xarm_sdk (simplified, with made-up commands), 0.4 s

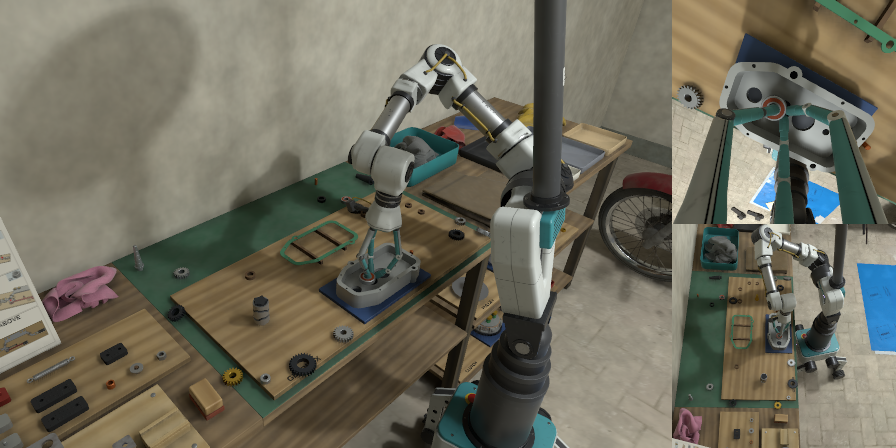R 379 109 59, 6 8 -99, -28 -95 -10, 8, tips 0 -13 200, 7 4 199, -8 5 199. Base. Camera -42 1008 872, 42 -71 -56, -85 -53 3
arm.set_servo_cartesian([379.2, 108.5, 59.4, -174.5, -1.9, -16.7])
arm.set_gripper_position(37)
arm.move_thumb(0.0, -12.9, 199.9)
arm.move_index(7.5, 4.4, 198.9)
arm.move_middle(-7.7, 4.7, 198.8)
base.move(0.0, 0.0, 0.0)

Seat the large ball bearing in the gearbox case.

arm.set_servo_cartesian([384.4, 121.8, 54.8, -174.4, -2.3, -14.2])
arm.set_gripper_position(0)
arm.move_thumb(0.0, 2.1, 193.9)
arm.move_index(1.5, -6.6, 194.9)
arm.move_middle(-1.7, -6.3, 194.8)
base.move(0.1, 0.1, 0.0)
